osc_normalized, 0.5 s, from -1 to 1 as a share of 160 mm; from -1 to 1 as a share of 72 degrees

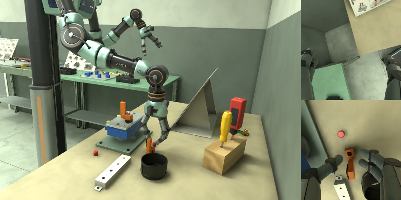R 478 -438 59, 0 0 -100, 85 -53 0, 29, tips 0 -24 145, 12 23 147, -12 23 146. L 462 259 340, 47 0 -88, -62 -71 -33, 126, tips 0 75 145, 12 -74 147, -12 -74 147. Base. Camera 453 -1171 418, 1 96 -28, 100 1 5

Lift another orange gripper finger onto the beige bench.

[-0.253, 0.210, 0.449, -0.005, -0.003, -0.579, 0.53, 0.000, 0.000, 0.000, 0.000, 0.000, 0.000, 0.000, 0.000, 0.000, -0.002, 0.000, 0.001, 0.000, 0.000, 0.000, -1.00, 0.000, 0.000, 0.000, 0.000, 0.000, 0.000, 0.000, 0.000, 0.000, 0.000, 0.000, 0.000]
